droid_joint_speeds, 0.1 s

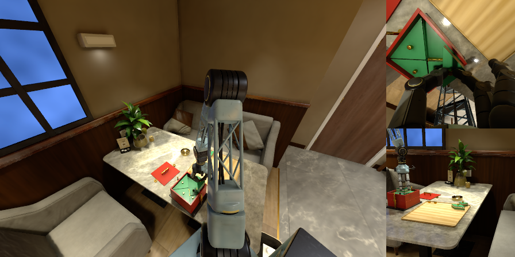R joints 39 30 9 134 -15 18 102, 451 -238 198, 0 0 -100, -49 -87 0, 8, tips 0 -17 176, 30 94 176, 0 14 177, -30 98 175. Torso joints 601. Base. Camera 12 150 1023, 67 -50 -55, -60 -80 0

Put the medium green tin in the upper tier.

[-0.06, 0.09, -0.05, -0.01, -0.01, -0.08, 0.02, 1.00, 0.000, 0.000, 0.000, 0.000, 0.000, 0.000, 0.000, 0.000, 0.000, 0.000, 0.000, 0.000, 0.000, 0.000, 0.000, 0.00]
